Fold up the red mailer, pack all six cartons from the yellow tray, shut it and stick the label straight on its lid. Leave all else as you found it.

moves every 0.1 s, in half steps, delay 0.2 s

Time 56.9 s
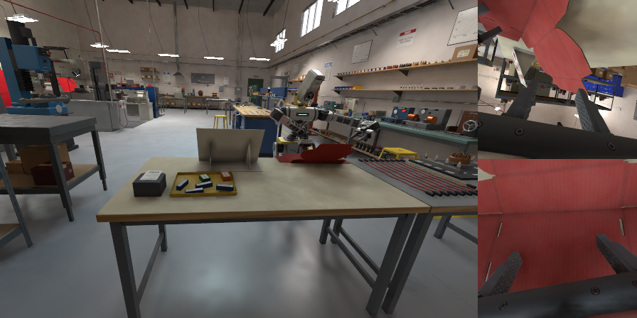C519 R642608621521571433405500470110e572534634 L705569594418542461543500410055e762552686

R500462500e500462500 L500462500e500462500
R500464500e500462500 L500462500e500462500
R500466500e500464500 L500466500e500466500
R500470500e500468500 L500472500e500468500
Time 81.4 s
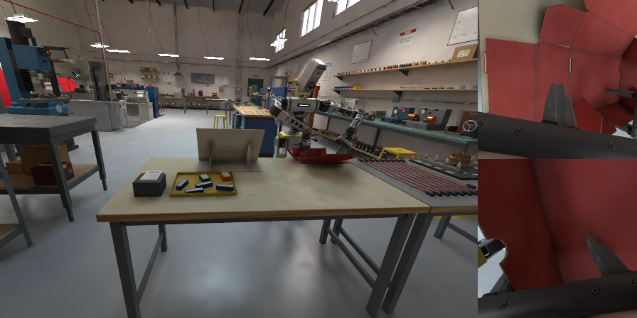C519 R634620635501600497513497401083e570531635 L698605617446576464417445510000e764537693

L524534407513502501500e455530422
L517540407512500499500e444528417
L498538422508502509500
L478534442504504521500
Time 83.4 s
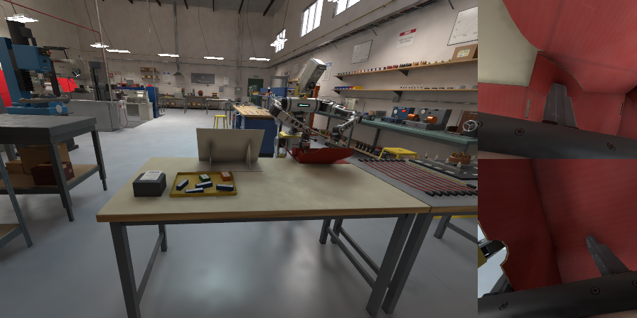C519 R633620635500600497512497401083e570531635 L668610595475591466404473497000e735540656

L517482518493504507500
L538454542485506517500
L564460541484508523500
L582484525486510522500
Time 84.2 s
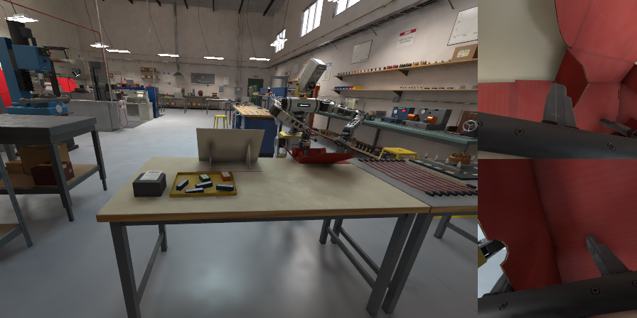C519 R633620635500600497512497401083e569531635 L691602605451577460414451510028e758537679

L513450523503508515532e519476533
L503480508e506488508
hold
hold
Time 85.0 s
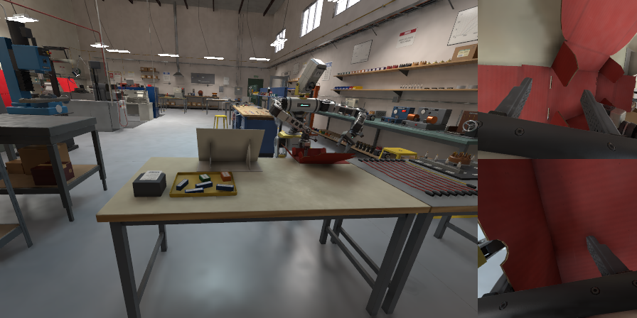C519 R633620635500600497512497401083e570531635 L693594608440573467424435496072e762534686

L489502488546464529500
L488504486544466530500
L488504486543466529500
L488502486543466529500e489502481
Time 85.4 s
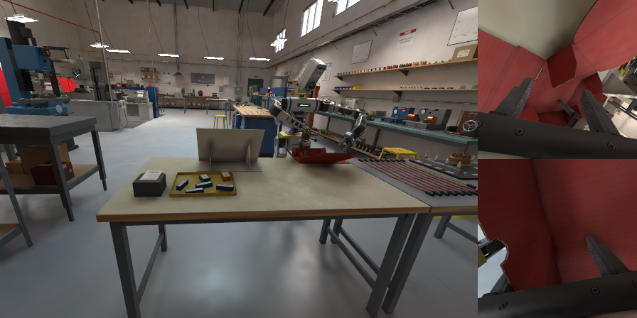C519 R633620635500600497512497401083e570531635 L690594606431568475450430449072e759536682

L488502486543464529500e491506487
L490500485545464528500e491510489
L491502487546466529500e491510489
L490502485543466529500
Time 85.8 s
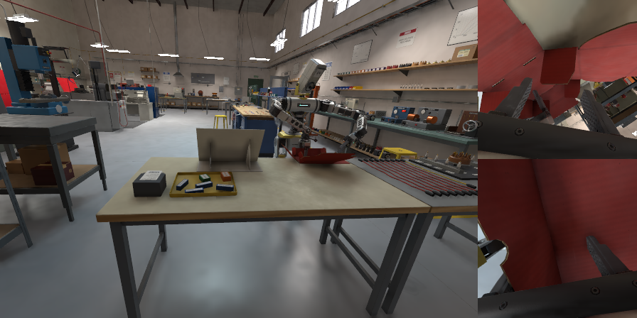C519 R633620635500600497512497401083e570531635 L688594603425561477478443421072e757538678

L490502485543466529500
L489500483543464529500
L489502483543464529500e492528503
L492502484543466529500e491540508
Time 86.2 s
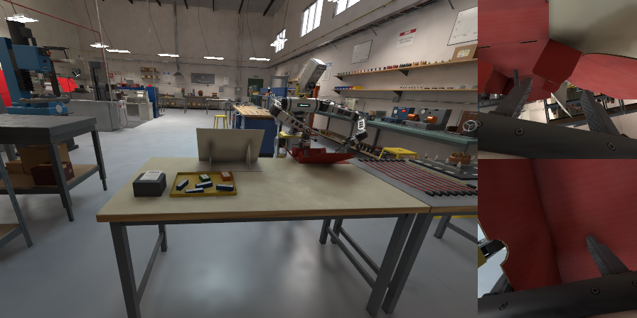C519 R633620635500600497512497401083e570531635 L685594600418551475515477404072e755540676

L492502484543466529500e492536510
L491502482543464529500e493528507
L491502482546464529500e493526507
L493502483546466529500e493524507
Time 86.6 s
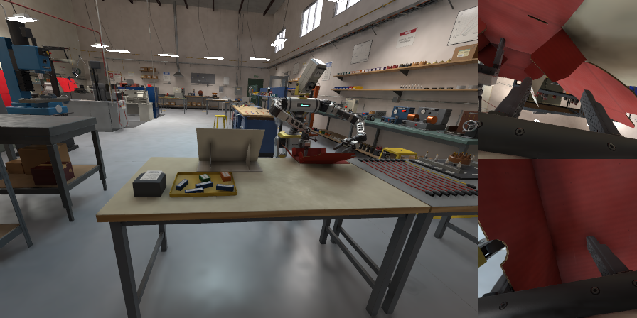C519 R633620635500600497512497401083e570531635 L683594597415543469539511409072e753548678

L493502483543466529500e494524509
L489502483542466527500e494522509
L477502484534472523500e492518503
L464502486526478517500e488512493
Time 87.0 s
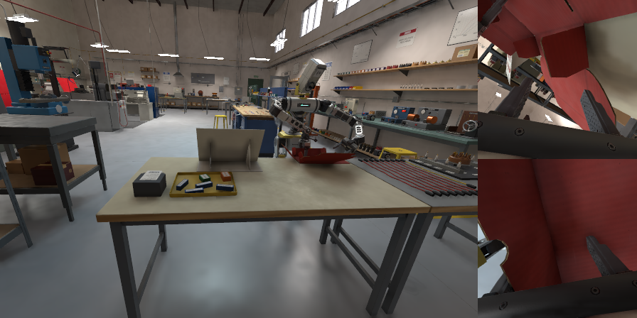C519 R633620635500600497512497401083e570531635 L680594593416537459554552435072e751553680

L446504488514488510500e483508482
L436504495
R501514504507502500500 L455506508498502501500
R501514504507504500500 L485506524496502501500
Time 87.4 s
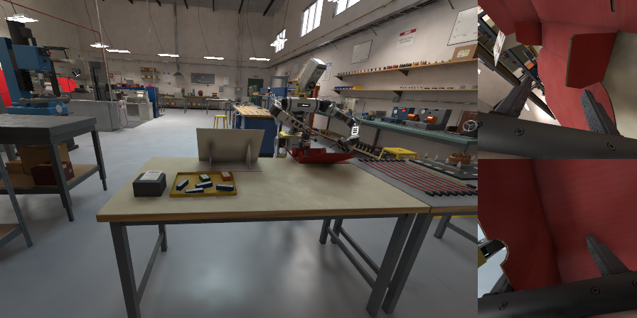C519 R633620635500600497512497401083e570531635 L668594592417535457555561443072e748555677

L500502529492502503500
R498514501506502501503 L500502529489504502500
R498514501506500501503 L497502528485506503500
R499514496506500501491 L498502530483508504500
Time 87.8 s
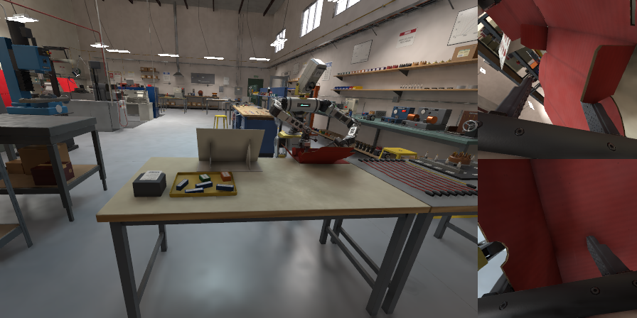C519 R633620636500600497510497401085e570531635 L668594597416531456554558439072e750557681

R500514493 L498504530481508503500
R499514496507500500493 L498508530475508502500
R498514494 L498508533471512503500
R499516496506500501494 L499510534471514503500e482546541
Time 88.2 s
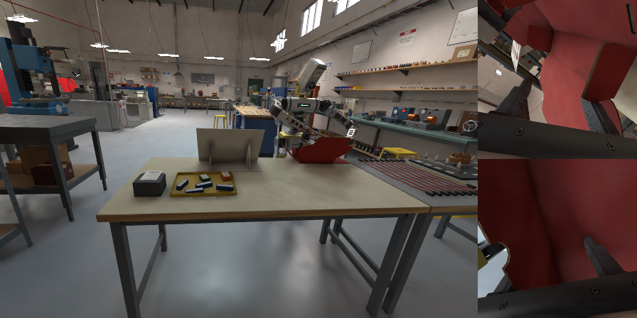C519 R634620634500600497510497401070e570531635 L667594604413522456549548427072e750563689

R500516493 L501514531468512502500
R499516496506500501495 L501516531465514502500
R498516494 L501520531465516502500
R499516496507500500491 L501522531467518501500
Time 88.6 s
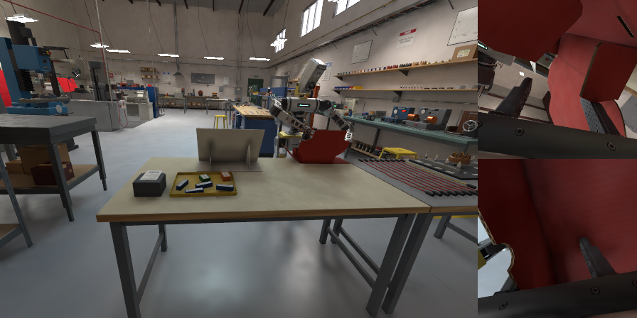C519 R634620633500600497510497401058e570531635 L668595612408508462539524411072e746572697

R498516494 L500522529470516498500
R497516499 L502522525474514498500
L501520519483512499500
L501518512490508499500
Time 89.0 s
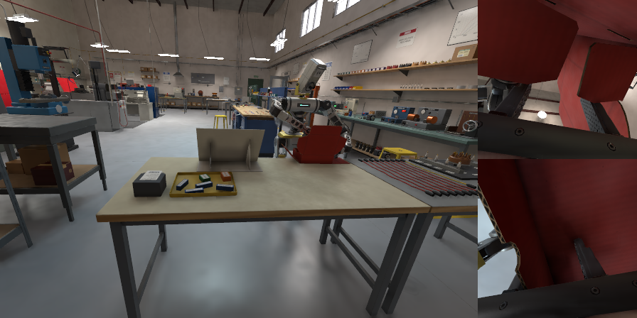C519 R634620632500600498510498400049e570531635 L668599618404501471529503404072e742577700

L500514507
L501510502500502500500
hold
hold
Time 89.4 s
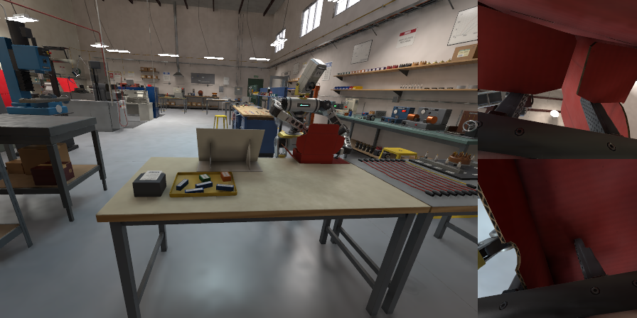C519 R634620632500600498510498400049e570531635 L668600619404499473527500404072e741578700

R496472508504500499515e490478499
R490426514e478448500
R489396509503498501500
R487396502501502502500
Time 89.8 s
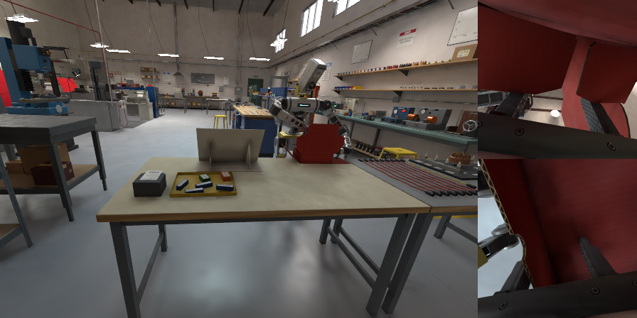C519 R633612633501600499510499400064e568526635 L668600619404499474526500404072e741578700

R469414490496518498500
R448436480490536492504
R429456473486550490500
R420468467483558489500e409480547
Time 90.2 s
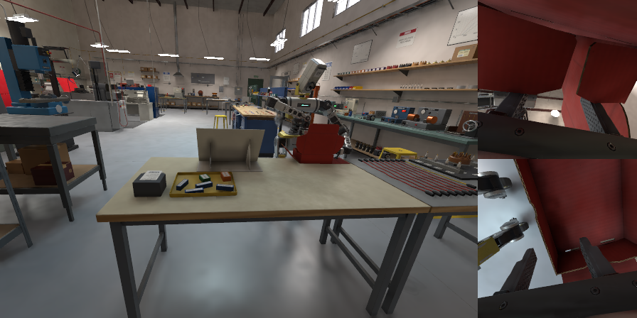C519 R626593631503600495496495400068e556515639 L668600619404499474526500404072e741578699

R416474465481562489500e415486552
R417474466481562489500e420494556
R418478464481562489500e428502558
R418484461481560486500e435510561
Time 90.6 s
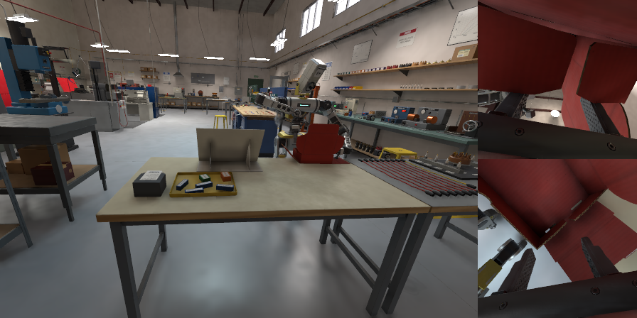C519 R607586625505597478451484414068e537512651 L668600619404499474526500404072e741578699

R421494457479558480500e435518568
R424502455478556474500e440528572
R424508452478554471500e444532574
R425512449477552470500e456526568
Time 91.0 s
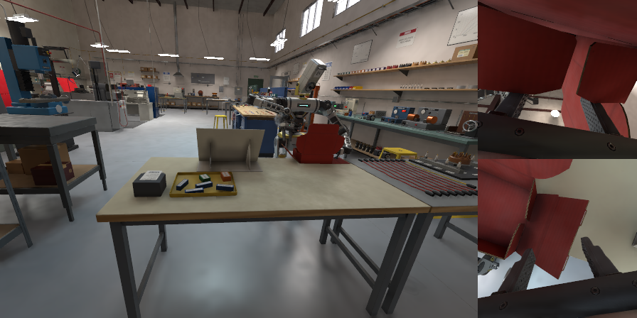C519 R590584616506592461416483448068e523516666 L668600619404499474526500404072e741578700

R428518450477552470500e469524554
R438526455479548473500e481518537
R473544470487530484500e502514499
R512556485e515518468 Le500502500
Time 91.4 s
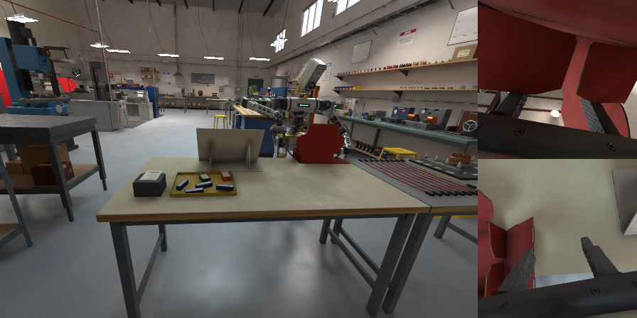C519 R573590604506581442401500489068e516521678 L668600619404499474526500404072e741578699

R541526497
R555486504
R563468508
R565470507
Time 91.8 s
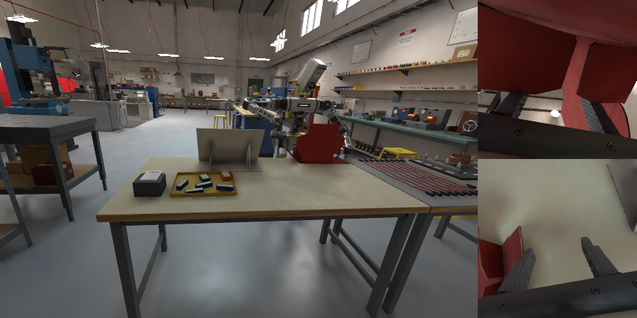C519 R582592604506581441400500490068e519523671 L668600619404499474526500404072e741578699

R565472507
R567478506e539492450
R568488505e545492446
R569496507e551498447
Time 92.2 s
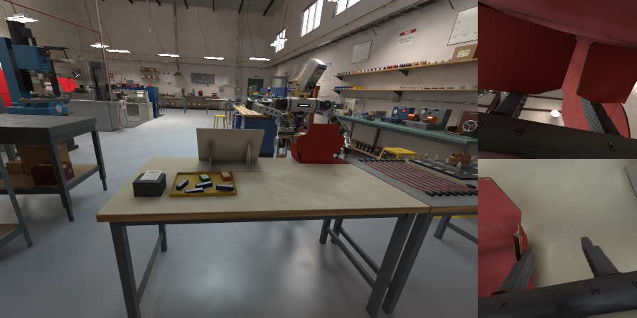C519 R597587605506581441400500490068e526522660 L668600619404499474526500404072e741578699

R568508508e552506451
R565518507e555510453
R558534507
R549548505
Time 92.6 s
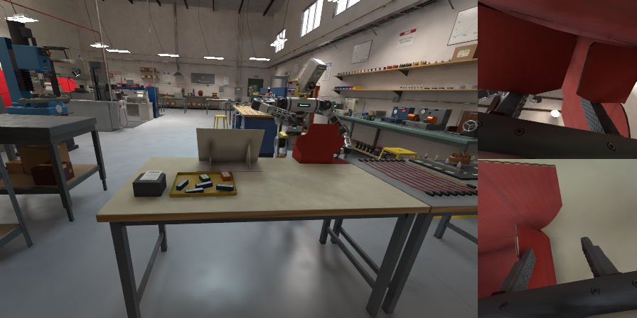C519 R610588607506581441400500490068e538523649 L668600619404499474526500404072e741578699

R539558505
R528564503502498499487
R516566502
R506562501e517528496
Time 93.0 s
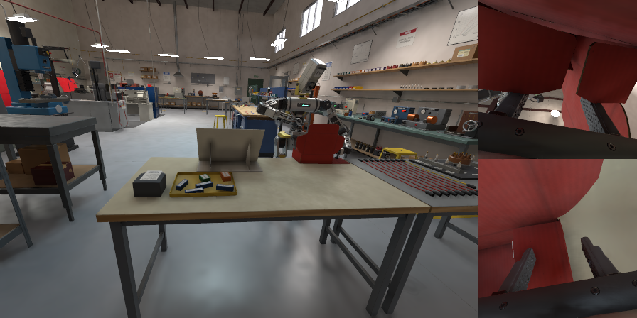C519 R618600607506581441400500490068e547531643 L668600619404499474526500404072e741578699

R498540501e511514498
Re503508501
hold
hold
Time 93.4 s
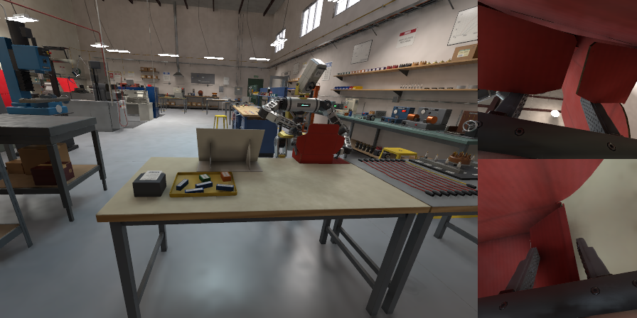C519 R620608608507581441401501490055e550535643 L668600619404499474526500404072e741578699

hold
hold
R495518496506500508491
R493534493510500515483
R491538494510502515500
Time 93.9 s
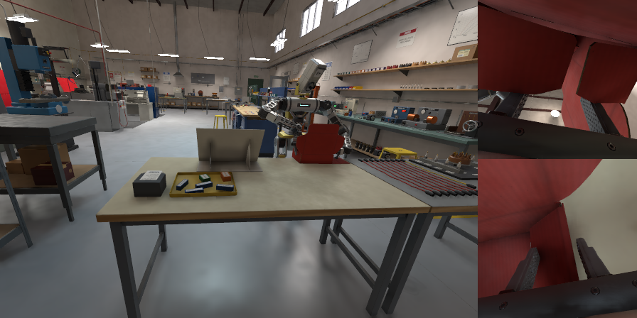C519 R619610607504583444401498490055e550535643 L668600619404499474526500404072e741578699

R491530497509502513478
R490518499505500504500
R489504498503500493484
R487502499502500489500
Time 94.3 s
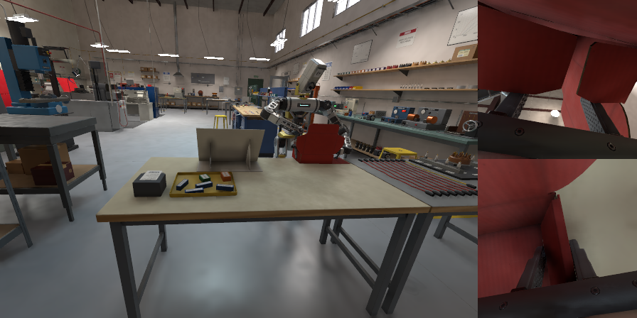C519 R617615607499585448401492490034e553537642 L668600619404499474526500404072e741578699

R487504499502500492500
hold
hold
R496502498499502503490
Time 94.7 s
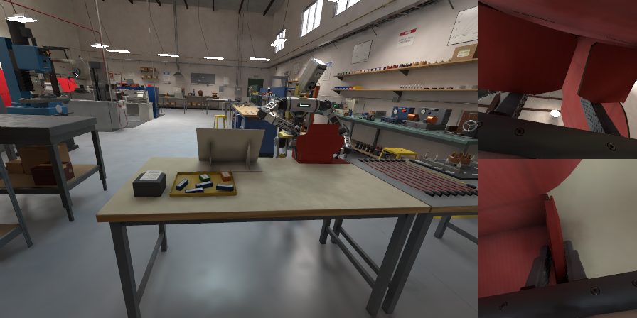C519 R616615607507586449401501489020e548537644 L668600619404499474526500404072e741578699

R496502498499502503490
R496502498501500502492
R498500497499500503492e502492496
R502498499498500501495
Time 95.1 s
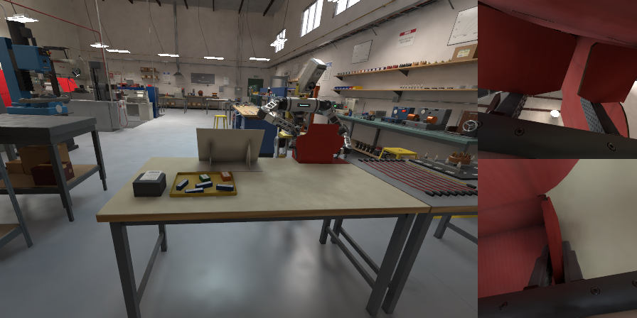C519 R615615607506586449400501490010e548537645 L668599619404499473527500404072e741578699

R502496499500498500495
hold
hold
hold
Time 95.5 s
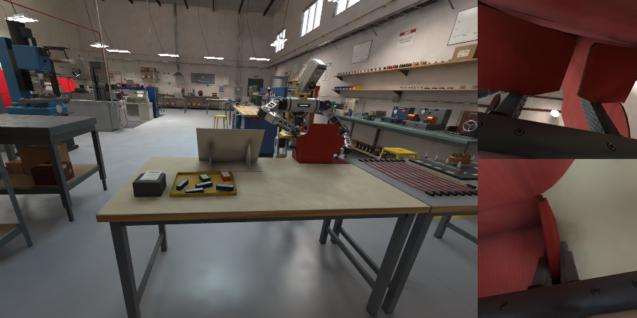C519 R615614607504586449400499491009e548536644 L668599619404499473527500404072e741578699

hold
R503498501
R504496502
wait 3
L498512501500500500485
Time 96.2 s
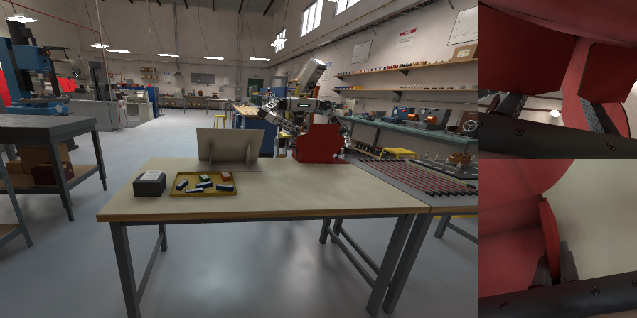C519 R615614607504586449400499491009e548535644 L668599619404499474526500404072e741578699

R504500502499498498509 L497514499
R503504501499498503500 L496514498501498497500
R503508501500498507500 L496512498
R503516501500498507500
R503522501 L500512500
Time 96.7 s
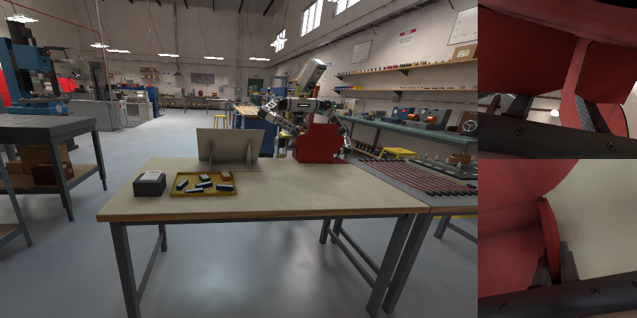C519 R615614607503586448401497490010e549536643 L667600619404500473527499404056e740578699

R501526502
R501534502
R498536501
R498540501
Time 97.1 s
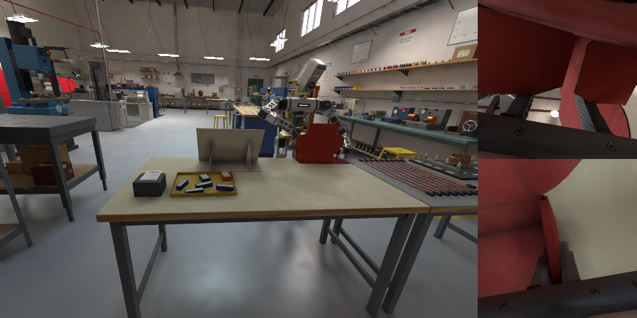C519 R615616607503585448401497489011e550537643 L667600619404500473527499404057e740578699

R498538501
R498536501499502506514
R498536501498502504504
R500534500
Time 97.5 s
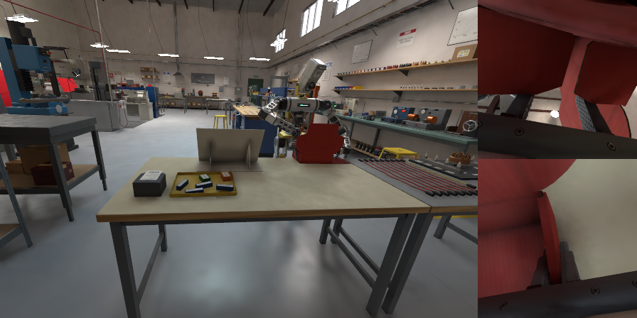C519 R615617607503586449401497489010e550538643 L667600619404500473527499404057e740578699

R499532498
hold
hold
R499528498493502504505
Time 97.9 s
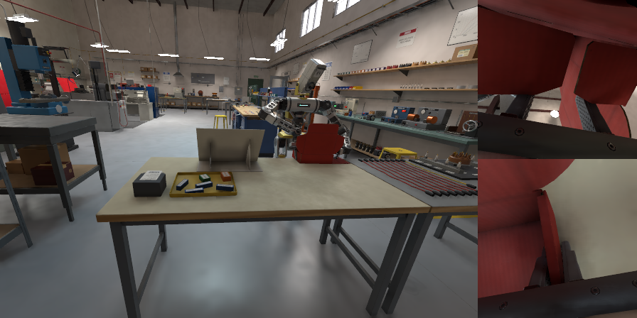C519 R615618607503587451401497489014e550538643 L667600619404500473527499404057e740578699

R499514498494502502500e504506499
R499498503495502496500e495500503
R498484508494502494500e489494505
R497476514494502494500
R497482507
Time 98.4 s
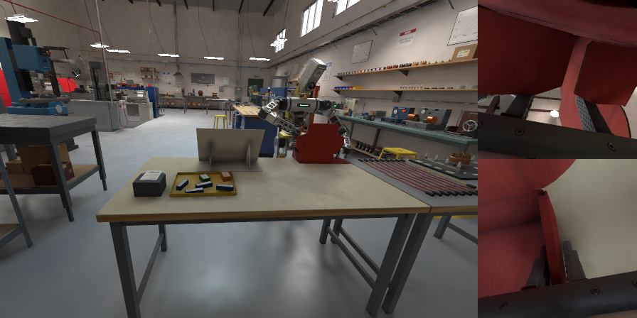C519 R616616608505587450401499489019e549536644 L667600619404500473527499404057e740578699

hold
hold
hold
R500502500
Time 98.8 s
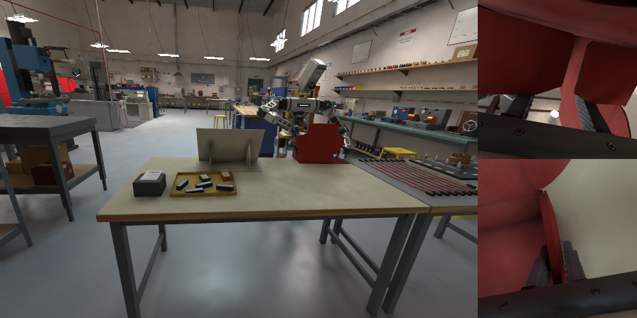C519 R615613609506586448401500490019e547535644 L667600619404500473527499404057e740578699

hold
R500504500
hold
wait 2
R502454496500500500525 L501492502
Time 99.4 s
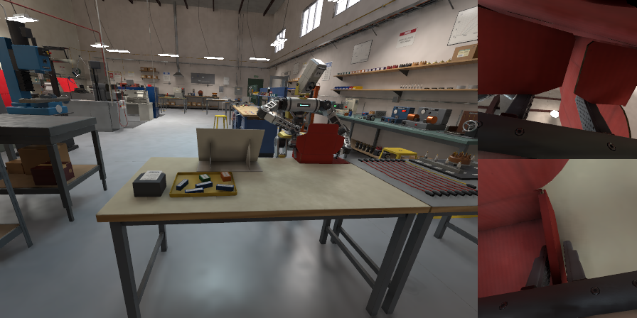C519 R615614610506585448401500490019e547536644 L667600619404500473527499404057e740578699

R508412494503500501500 L508474502
R528418503518500502500 L547472498503496501500e519488518
R547450509535500505522 L584486497503492501500
R563486511546500508500e570474465 L582496503491496489500
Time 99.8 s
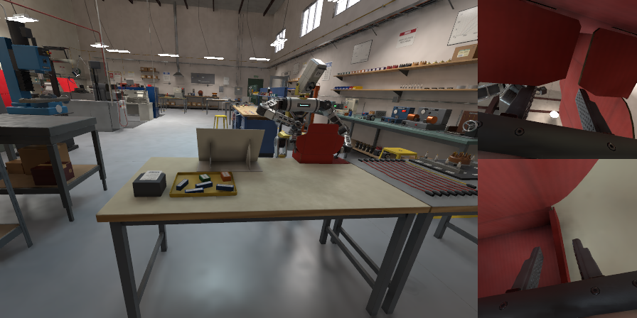C519 R618600609505588453401501490044e547528643 L671596619404501471529501404057e743576701

R569518517552500506522 L555498511476506478476
R562554517551500504500 L530500516462516468500
R549582515544500504500 L516502516454522461500
R528590510526500502500 L509504518451522458500
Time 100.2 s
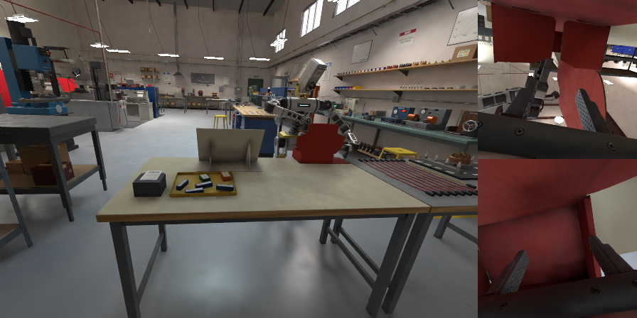C519 R632603612501599489401500490088e564528636 L684595621404510474524480405033e749571704

R509582503 L512506521449522457500
R500562500 L512504521449524457500
R500540500e511516502 L512502518449524457500
R500526500 L513504516451524458500
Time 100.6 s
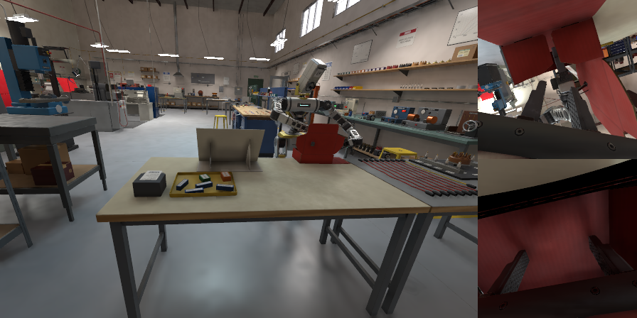C519 R636620613500600500401500490089e572539636 L687596625407533482495442419033e754566704

L515506512452522457500
L515506512452522457500
L516504513451522458500
L518502512451524458500
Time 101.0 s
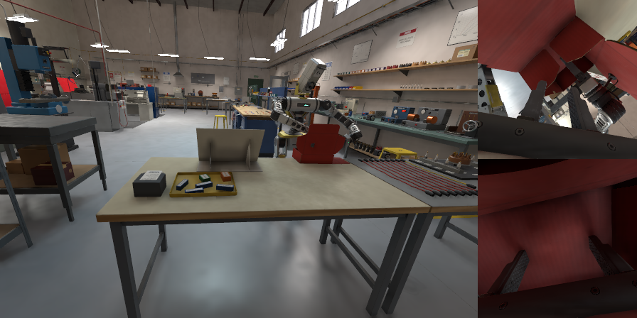C519 R636620613500600500401500490089e573538636 L690597629420556479457422455033e758559707

L517502511452524457500
L516502509452522457500
L514504510452522457500
L512506511452520457500
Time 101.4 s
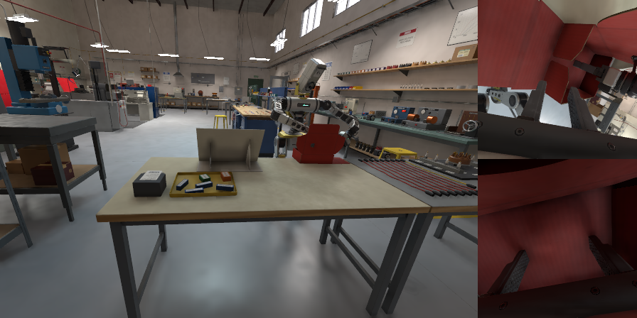C519 R636620613500600500401500490089e573538636 L693597632434569469430429490033e763551711

L510508515454516461467
L501516526466506467500
L490524538476496475500
L485528542479490480500e488530547
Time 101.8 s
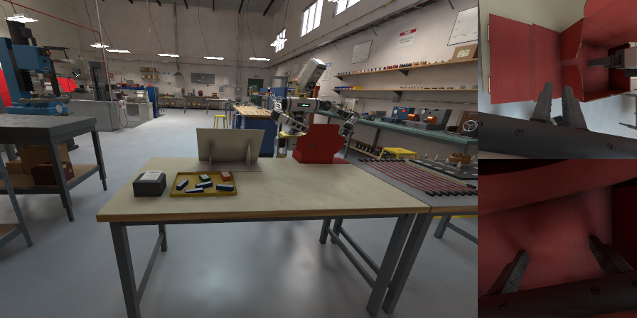C519 R636620613500600500401500490089e573538636 L695599636451573452413454518000e766543717

L491520530483490485500e482540548
hold
hold
L502504496
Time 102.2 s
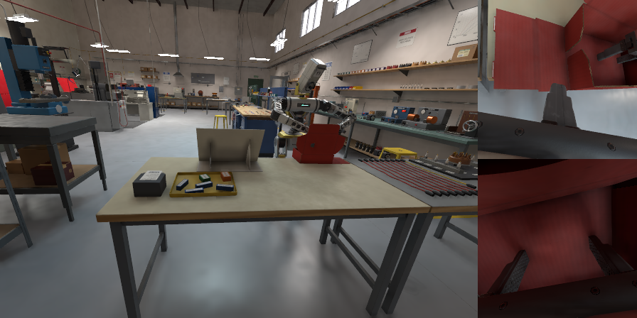C519 R636620613500600500401500490089e573538636 L693602643462571441408465518000e764548725

L502504499500500500500
hold
hold
L490538514493494490500
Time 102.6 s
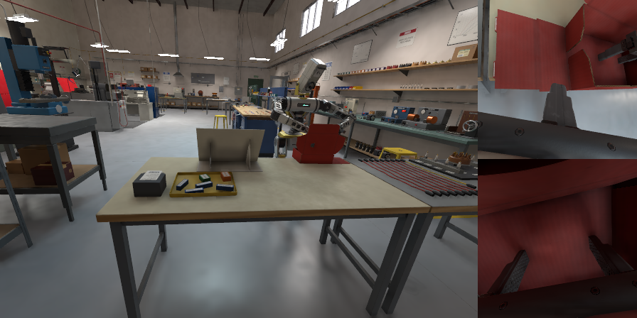C519 R636620613500600500401500490089e573538636 L693603643462571440408465518000e764548725

L481572529483488482500
L481582522475482481500
L487578506472482480500
L494564484478488486500
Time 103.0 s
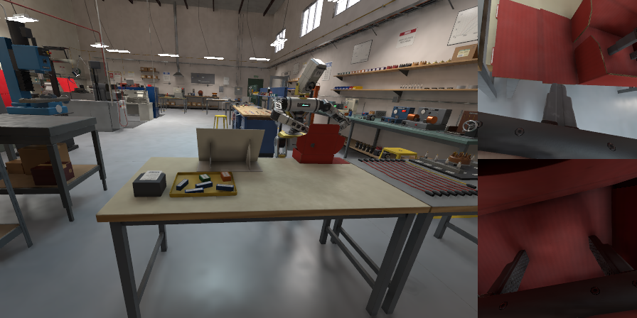C519 R636620613500600500401500490089e573538636 L690615648474566430404476514000e752564738

L499542467490494492500
L505506461499500498500
L507476467505504504500
L502454477511512512500
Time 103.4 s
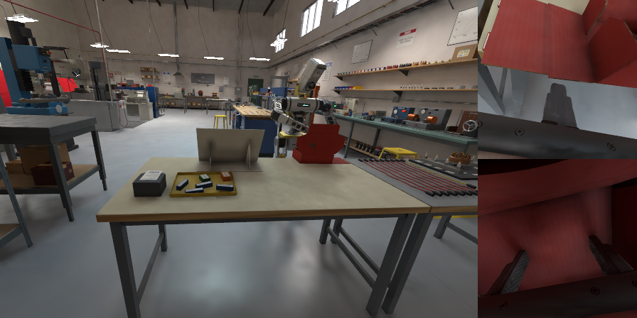C519 R636620613500600500401500490089e573538636 L689623642482560422402484511000e740575742

L489440483514520522500
L472438487521522524500
L459444486524518522500
L452456486532510515500
